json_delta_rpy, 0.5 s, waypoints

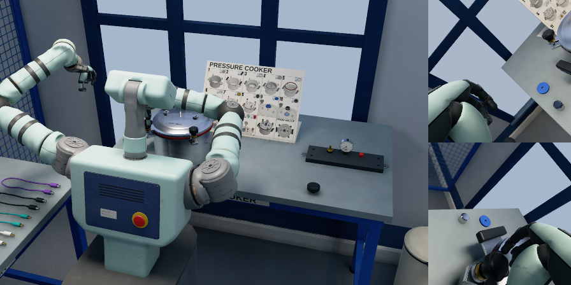R 467 147 1033, 0 -1 -100, 89 45 0, 24, tips 13 13 91, 14 64 92, 6 37 55. L 476 380 1141, 0 0 -100, -100 2 0, 28, tips 13 -11 91, 13 -67 92, 6 -37 62. Base. Camera -988 -570 1924, 81 26 -52, 30 -96 -1

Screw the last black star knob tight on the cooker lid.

{"right": {"position": {"x": -0.2, "y": 0.8, "z": -0.2}, "rotation": {"roll": 0.6, "pitch": 0.1, "yaw": 63.0}, "thumb": {"thumb_x": 1.0, "thumb_y": 1.0, "thumb_z": 0.0}, "index": {"index_x": 0.0, "index_y": 0.2, "index_z": 0.0}, "middle": {"middle_x": 0.0, "middle_y": -0.1, "middle_z": 7.2}}, "left": {"position": {"x": -0.3, "y": 0.9, "z": -0.3}, "thumb": {"thumb_x": 0.7, "thumb_y": -0.1, "thumb_z": 0.0}, "index": {"index_x": -0.1, "index_y": 0.2, "index_z": -0.1}, "middle": {"middle_x": 0.0, "middle_y": 0.0, "middle_z": 0.1}}}
